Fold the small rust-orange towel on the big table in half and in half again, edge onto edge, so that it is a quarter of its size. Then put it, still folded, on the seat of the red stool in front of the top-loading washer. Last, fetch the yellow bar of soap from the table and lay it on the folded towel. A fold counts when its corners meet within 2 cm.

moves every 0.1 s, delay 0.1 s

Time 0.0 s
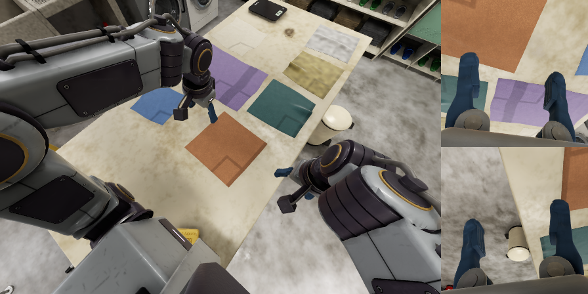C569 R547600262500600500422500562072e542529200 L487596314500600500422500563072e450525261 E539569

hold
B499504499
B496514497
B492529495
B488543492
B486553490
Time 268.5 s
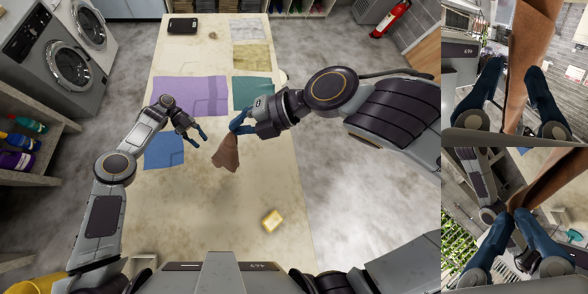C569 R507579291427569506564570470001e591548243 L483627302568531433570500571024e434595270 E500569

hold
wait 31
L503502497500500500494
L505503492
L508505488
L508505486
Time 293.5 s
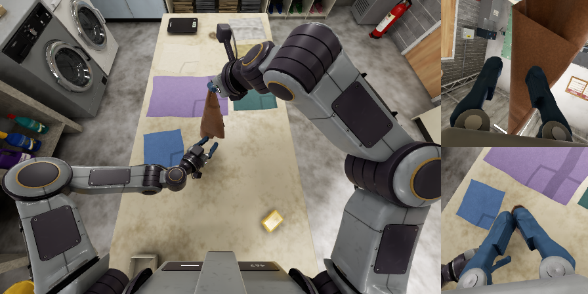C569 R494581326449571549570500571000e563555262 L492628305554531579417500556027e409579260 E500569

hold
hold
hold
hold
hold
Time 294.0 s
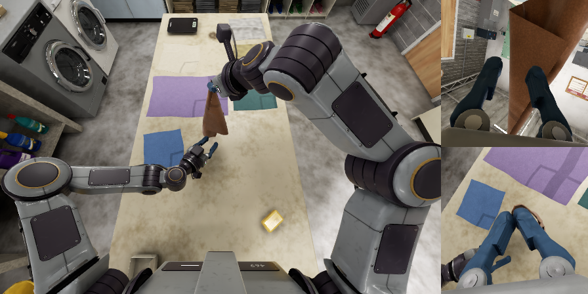C569 R494581326449571549570500571000e563555262 L492628305554531579417500556027e409579260 E500569

hold
hold
hold
hold
hold
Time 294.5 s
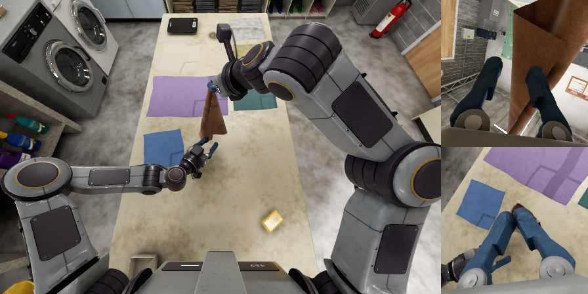C569 R494581326449571549570500571000e563555262 L492628305554531579417500556027e409579260 E500569

hold
hold
hold
hold
hold
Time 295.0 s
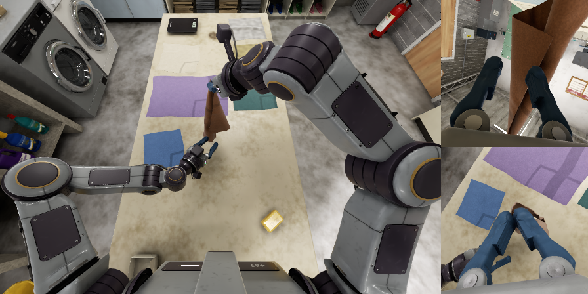C569 R494581326449571549570500571000e563555262 L492628305554531579417500556027e409579260 E500569

hold
hold
hold
hold
hold
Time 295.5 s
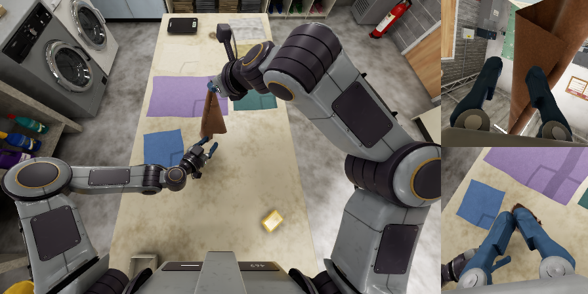C569 R494581326449571549570500571000e563555262 L492628305554531579417500556027e409579260 E500569

hold
hold
hold
hold
hold
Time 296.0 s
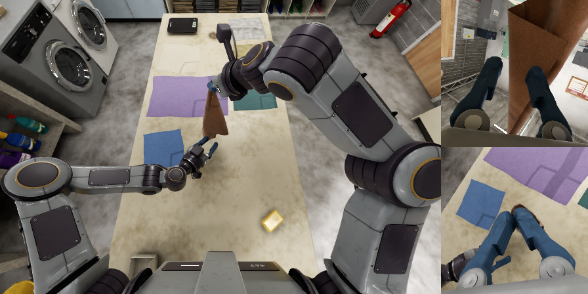C569 R494581326449571549570500571000e563555262 L492628305554531579417500556027e409579260 E500569

hold
hold
hold
hold
hold
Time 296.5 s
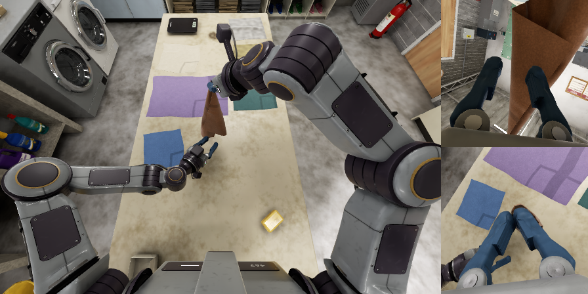C569 R494581326449571549570500571000e563555262 L492628305554531579417500556027e409579260 E500569

hold
hold
hold
hold
hold
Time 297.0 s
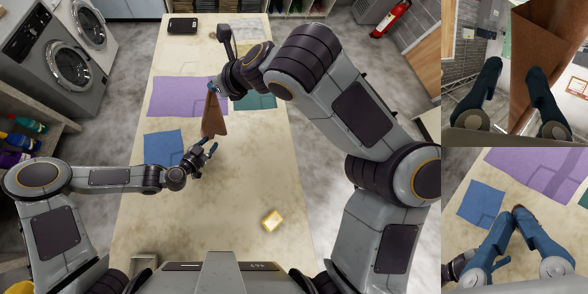C569 R494581326449571549570500571000e563555262 L492628305554531579417500556027e409579260 E500569

hold
hold
hold
hold
hold
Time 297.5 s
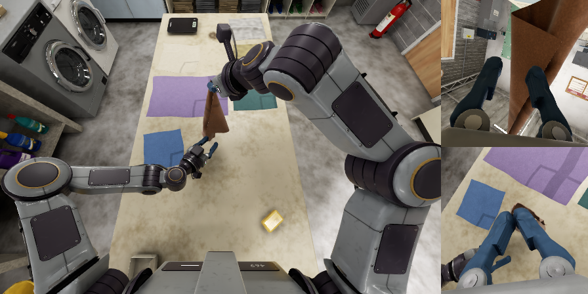C569 R494581326449571549570500571000e563555262 L492628305554531579417500556027e409579260 E500569

hold
hold
hold
hold
hold
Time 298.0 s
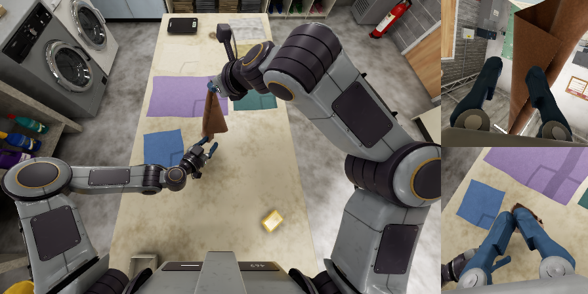C569 R494581326449571549570500571000e563555262 L492628305554531579417500556027e409579260 E500569

hold
hold
hold
hold
hold
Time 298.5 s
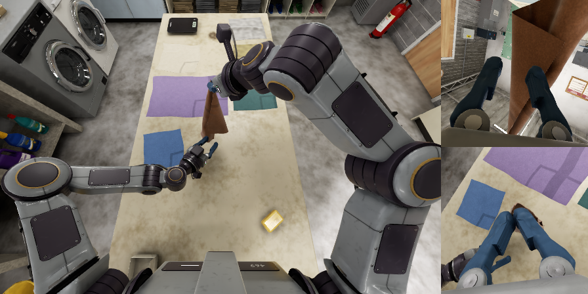C569 R494581326449571549570500571000e563555262 L492628305554531579417500556027e409579260 E500569

hold
hold
hold
hold
hold
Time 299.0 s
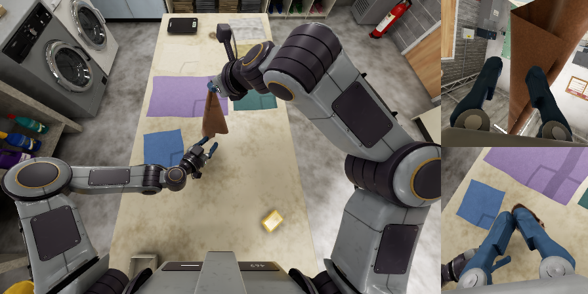C569 R494581326449571549570500571000e563555262 L492628305554531579417500556027e409579260 E500569

hold
hold
hold
hold
hold
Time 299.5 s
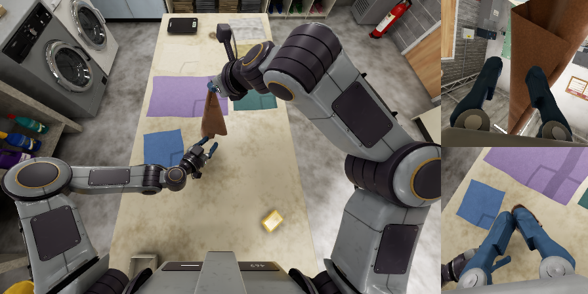C569 R494581326449571549570500571000e563555262 L492628305554531579417500556027e409579260 E500569

hold
L499509502500506500503
L498518505501512499500
L496527507501517499500
L495531508502521498500
L494533508502522498500
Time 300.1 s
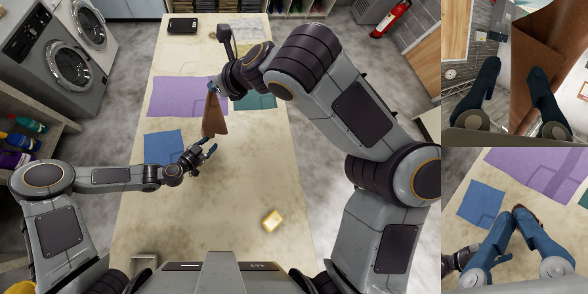C569 R494581326449571549570500571000e563555262 L491637307568529567430500571030e407583260 E500569

L494533510502523498500
L495529514502522498500
L497524520501521498500
L499517523501517499500
L500511524500513500500
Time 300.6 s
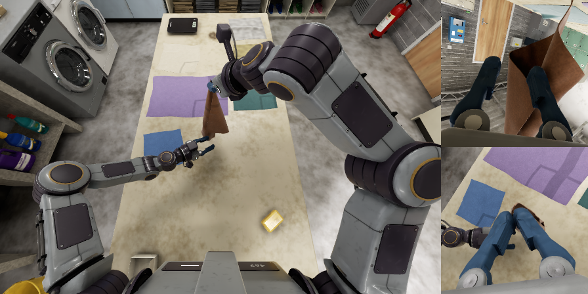C569 R494581326449571549570500571000e563555262 L490647313584525547451500587030e410590262 E500569

L500506522500508501500
L500502519
L499500517
L500499516500500500500
L500500516
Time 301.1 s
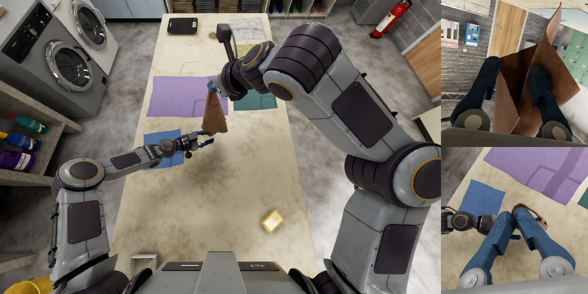C569 R494581326449571549570500571000e563555262 L490648321587526541458500591030e415593264 E500569

L500500515
L500500514
L499499513
L500500512
L500500510
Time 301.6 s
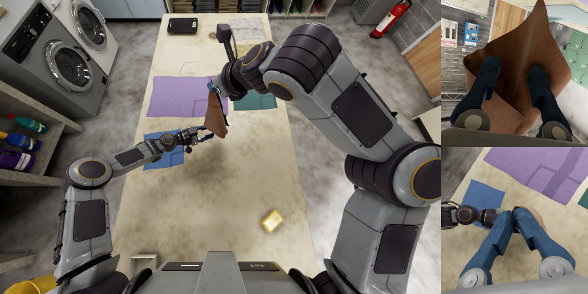C569 R494581326449571549570500571000e563555262 L490648327588526541458500591030e418595265 E500569

L500500507
hold
hold
hold
hold
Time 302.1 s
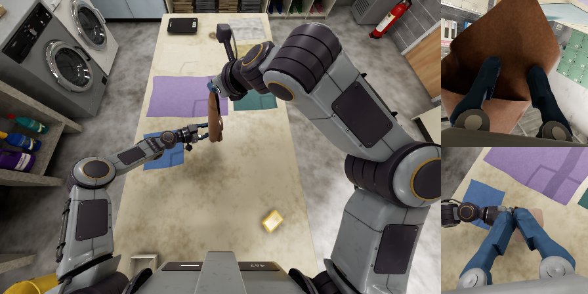C569 R494581326449571549570500571000e563555262 L490648329587526541458500591030e419596265 E500569

hold
hold
hold
hold
hold
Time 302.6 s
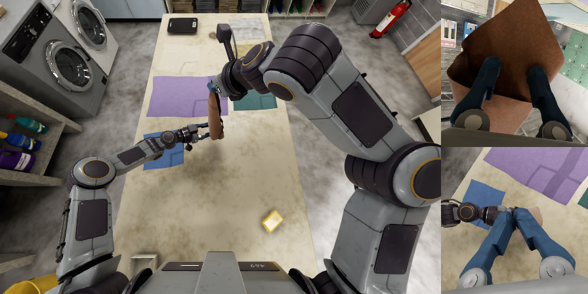C569 R494581326449571549570500571000e563555262 L490648329587526541458500591030e419596265 E500569

hold
hold
hold
hold
hold
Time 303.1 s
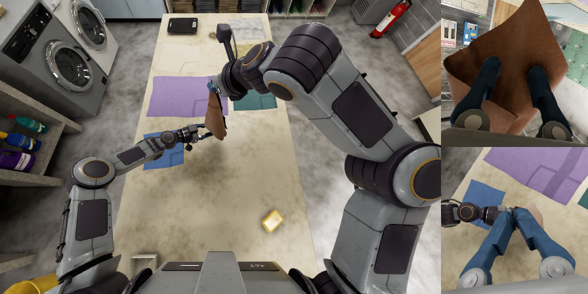C569 R494581326449571549570500571000e563555262 L490648329587526541458500591030e419596265 E500569

hold
hold
hold
hold
hold
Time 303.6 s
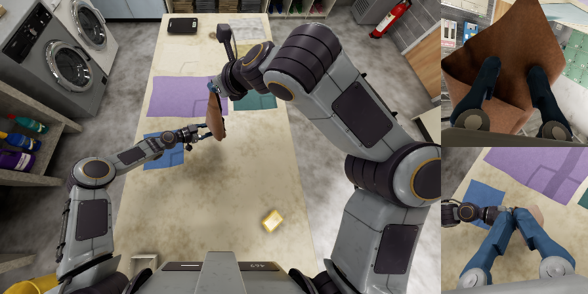C569 R494581326449571549570500571000e563555262 L490648329587526541458500591030e419596265 E500569

hold
hold
hold
hold
hold
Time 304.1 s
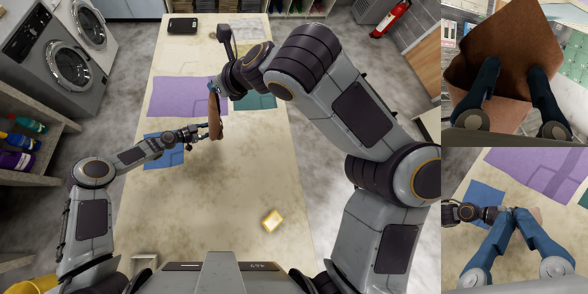C569 R494581326449571549570500571000e563555262 L490648329587526541458500591030e419596265 E500569

hold
hold
hold
hold
hold
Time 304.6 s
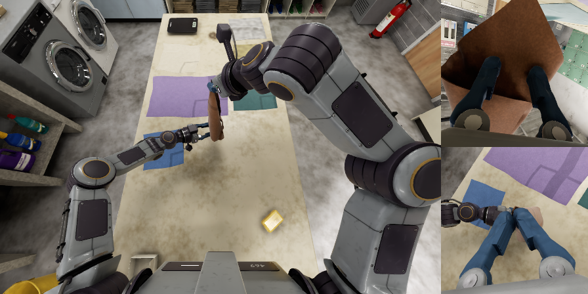C569 R494581326449571549570500571000e563555262 L490648329587526541458500591030e419596265 E500569

hold
hold
hold
hold
hold
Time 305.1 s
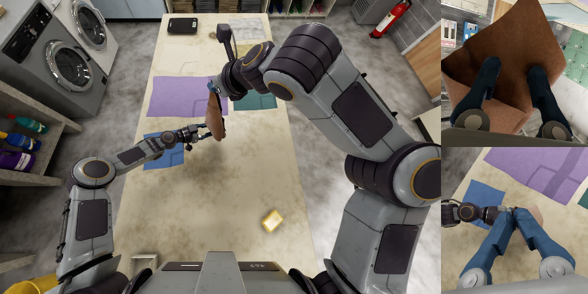C569 R494581326449571549570500571000e563555262 L490648329587526541458500591030e419596265 E500569

hold
hold
L499500500500505500500
L498500500500511501500
L498500500500517501500
L498500499499520502500
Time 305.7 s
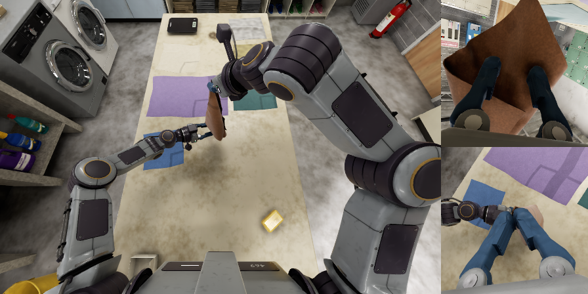C569 R494581326449571549570500571000e563555262 L489648329591527533466499594030e420598266 E500569

L497500499499522502500
L497500499499523502500
L496500499500522503500e534533500
L495501499500520503500e543530500
L495501499500517502500e547519501
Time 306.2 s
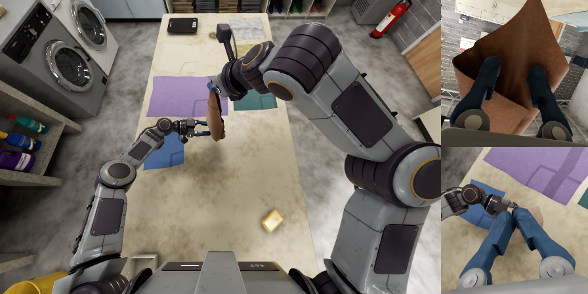C569 R494581326449571549570500571000e563555262 L488648328595530506494499600030e432609266 E500569

L497501498499512500500e542509502
L500499497499507499500
hold
hold
L500500500500501500500
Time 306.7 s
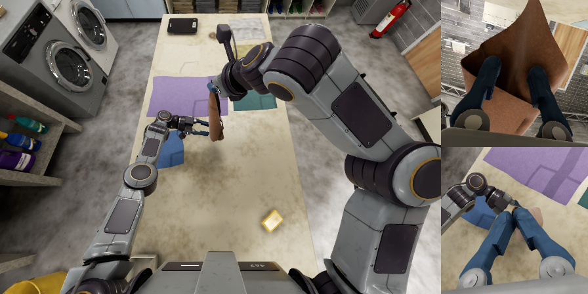C569 R494581326449571549570500571000e563555262 L487648328595530493508500600030e442612267 E500569

hold
hold
hold
hold
hold
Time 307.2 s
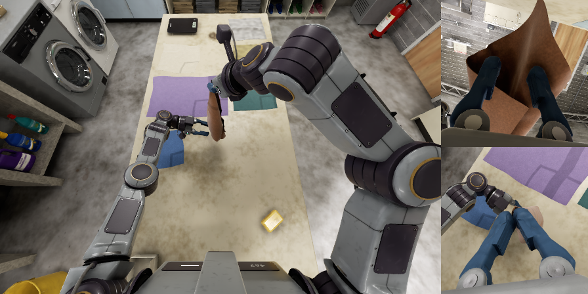C569 R494581326449571549570500571000e563555262 L487648328595530492508500600030e442611267 E500569

hold
hold
hold
hold
hold
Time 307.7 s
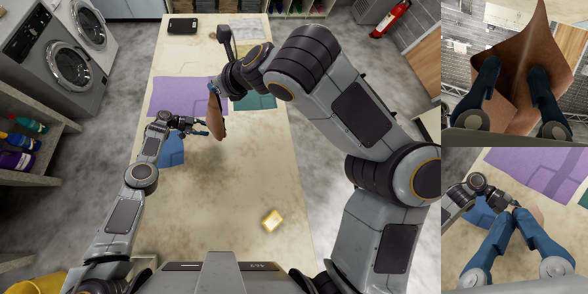C569 R494581326449571549570500571000e563555262 L487648328595531492508500600030e442611267 E500569

hold
hold
hold
hold
hold
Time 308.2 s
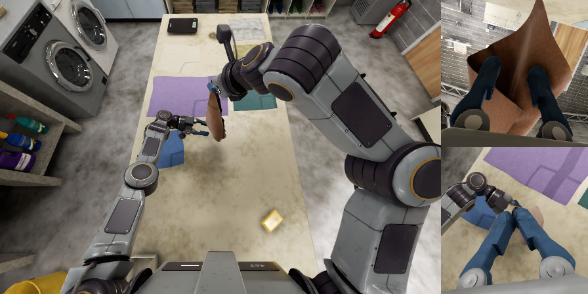C569 R494581326449571549570500571000e563555262 L487648328595531492508500600030e442611267 E500569

hold
hold
hold
hold
hold
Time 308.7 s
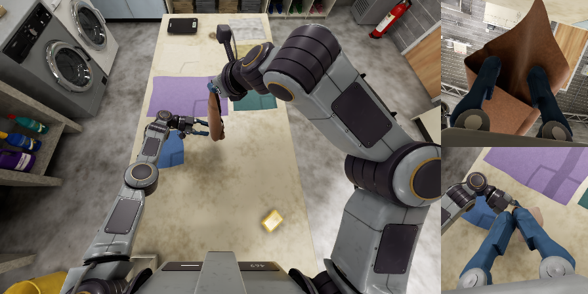C569 R494581326449571549570500571000e563555262 L487648328595531492508500600030e442611267 E500569

hold
hold
L500499501
L500496501e494497501
L501491502e487493502
L500487502
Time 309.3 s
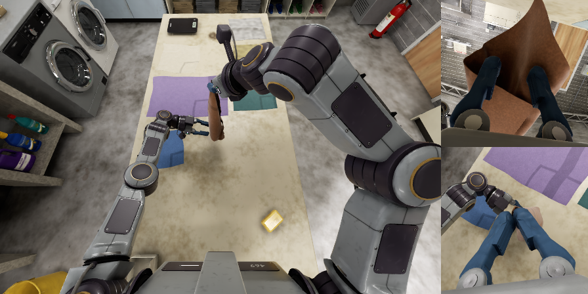C569 R494581326449571549570500571000e563555262 L487648328595530492508500600030e441611267 E500569

L500484502
L500484501
L501484500
L501485499
L501485499
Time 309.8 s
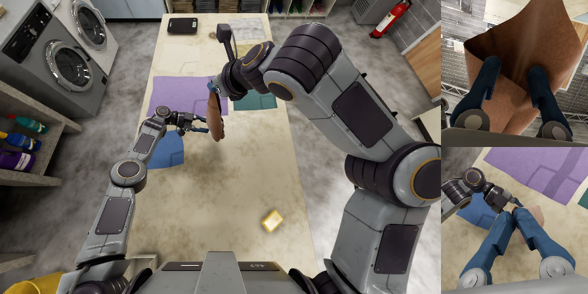C569 R494581326449571549570500571000e563555262 L488641328595531492508500600030e434605268 E500569

L502486499
L501489499
L501493499
hold
hold
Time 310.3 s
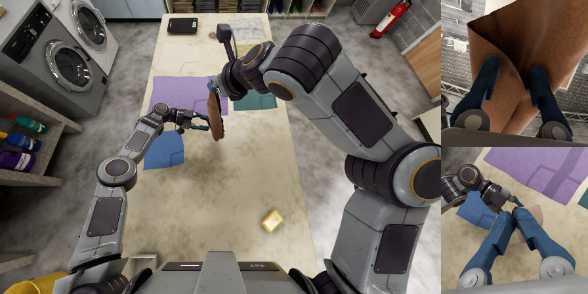C569 R494581326449571549570500571000e563555262 L488637328595531492508500600030e430602268 E500569

hold
hold
hold
hold
hold
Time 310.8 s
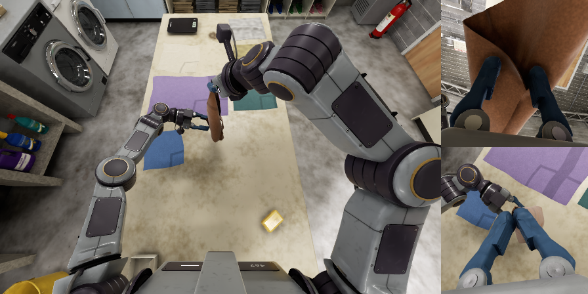C569 R494581326449571549570500571000e563555262 L488637328595530492508500600030e430602268 E500569

hold
L500500500500500500470
hold
hold
hold
hold
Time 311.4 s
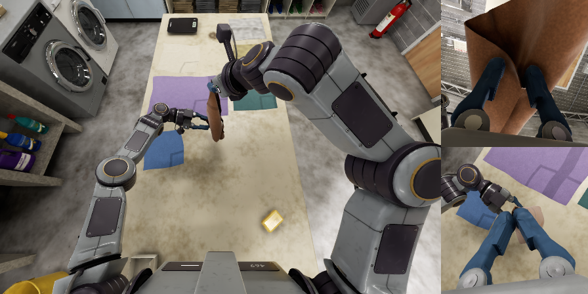C569 R494581326449571549570500571000e563555262 L488637328595530492508500600013e430602268 E500569

hold
hold
hold
hold
hold
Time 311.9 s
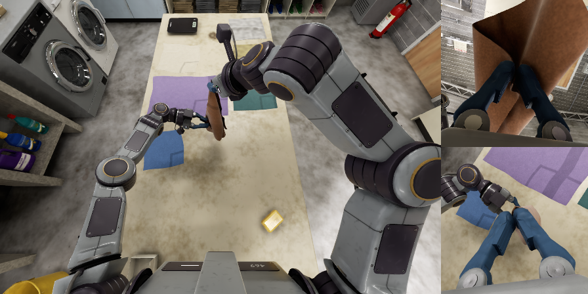C569 R494581326449571549570500571000e563555262 L488637328595530492508500600001e430602268 E500569

hold
L495497498500499502500
L489495496500497503500
L481492493500496505500
L477492491499495505500
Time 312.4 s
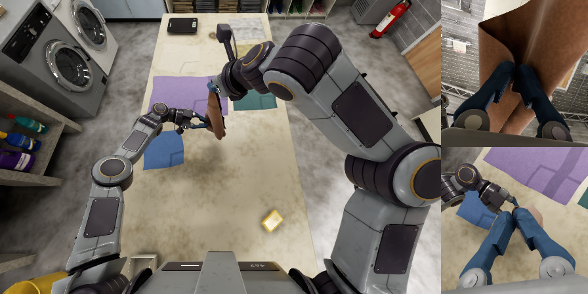C569 R494581326449571549570500571000e563555262 L486636327594532494507500600001e425598267 E500569

L477491490499496505500
L478492491500496505500
L481492492500497505500
L484494494500497504500
L490496496
